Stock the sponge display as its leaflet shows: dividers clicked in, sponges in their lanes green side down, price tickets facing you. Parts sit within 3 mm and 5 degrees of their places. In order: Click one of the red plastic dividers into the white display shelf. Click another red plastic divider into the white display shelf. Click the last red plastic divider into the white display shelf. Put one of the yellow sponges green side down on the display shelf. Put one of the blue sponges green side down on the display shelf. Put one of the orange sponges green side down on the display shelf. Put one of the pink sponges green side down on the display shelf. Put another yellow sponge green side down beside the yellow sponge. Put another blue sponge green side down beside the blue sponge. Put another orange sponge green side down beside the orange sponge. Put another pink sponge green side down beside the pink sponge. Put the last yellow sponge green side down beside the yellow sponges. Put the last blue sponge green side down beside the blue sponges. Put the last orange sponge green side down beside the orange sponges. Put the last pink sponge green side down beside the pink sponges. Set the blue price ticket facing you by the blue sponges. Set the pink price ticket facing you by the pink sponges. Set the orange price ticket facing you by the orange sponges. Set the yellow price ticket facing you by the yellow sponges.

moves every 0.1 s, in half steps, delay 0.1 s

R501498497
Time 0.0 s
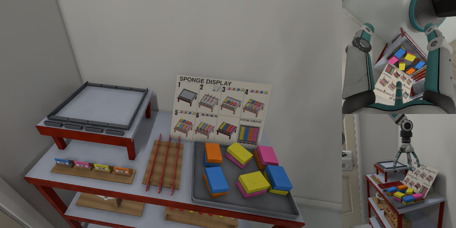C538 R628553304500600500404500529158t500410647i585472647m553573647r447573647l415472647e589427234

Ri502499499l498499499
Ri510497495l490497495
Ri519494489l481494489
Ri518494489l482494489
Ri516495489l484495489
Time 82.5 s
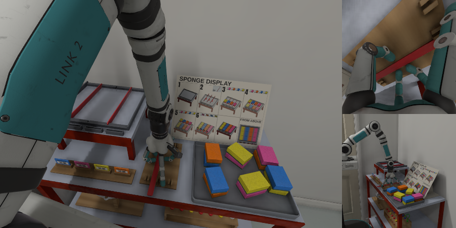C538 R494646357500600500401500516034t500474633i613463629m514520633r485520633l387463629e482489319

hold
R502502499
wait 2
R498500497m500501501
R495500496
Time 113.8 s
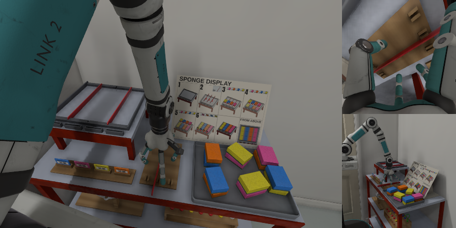C538 R494636353500600500401500515113t500435650i613463629m538552650r462552650l388464630e480481312

Rt500475497m515520497r485521497
Rm508511497
Rt500494498
hold
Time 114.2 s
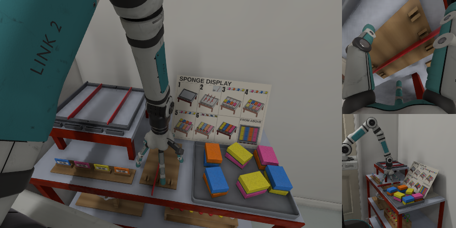C538 R494636353500600500401500515158t500411647i613463629m552572647r448572647l388464630e480481312

Rt500500499
Rt500509500m498497500r502497500
R502500499t500512500m496494500r504494500
Rt500512500m494492500r506492500
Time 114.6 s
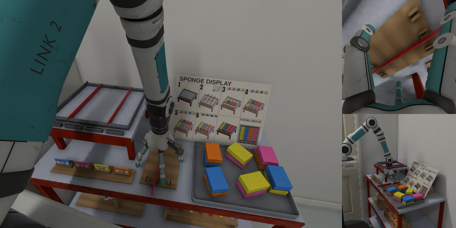C538 R494636353500600500401500515153t500418647i613463629m551569647r449570647l388464630e480481312

R501502497t500508500m494492500r506492500
Rt500506500m494492500r506492500
R501500497t500504500m494491500r506492500
R502500499t500504500m494491500r506492500
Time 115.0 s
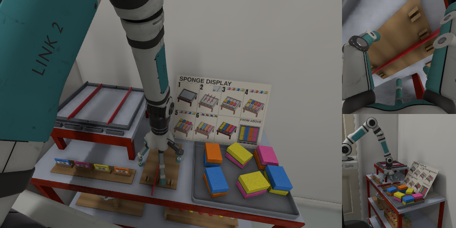C538 R494637353500600500401500515130t500428647i613463629m543559647r457559647l388464630e480481312

Rt500505500m494491500r506492500
R502502499t500506500m493491500r506491500
Rt500507500m493491500r506491500
R501500497t500507500m493491500r506491500
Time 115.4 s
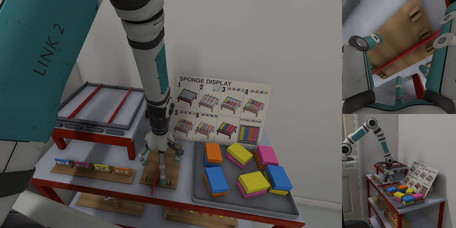C538 R494637353500600500401500515111t500433647i613463629m537550647r463551647l388464630e480482313

R501500497t500508500m493491500r507491500
R501502497t500508500m493491500r507491500
Rt500508500m493491500r507491500
R502500499t500508500m493490500r507490500
